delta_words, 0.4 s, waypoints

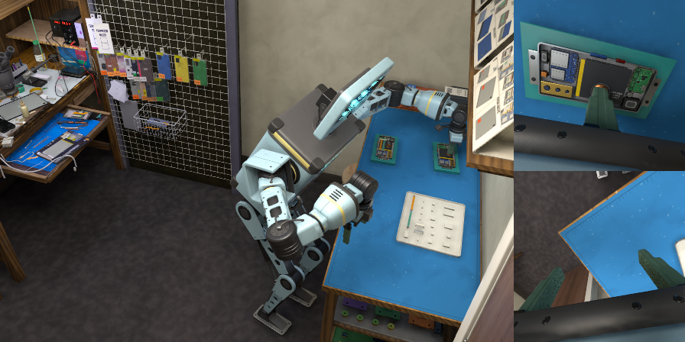R 338 1272 1188, 0 100 0, 61 0 79, 110. L 891 1434 1831, 1 100 0, 23 -1 97, 0. Base. Camera 2329, 0 65 76, 100 0 0

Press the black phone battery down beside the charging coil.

R right 0 L left 16 down 2 away 5 tipaway 0 open 45
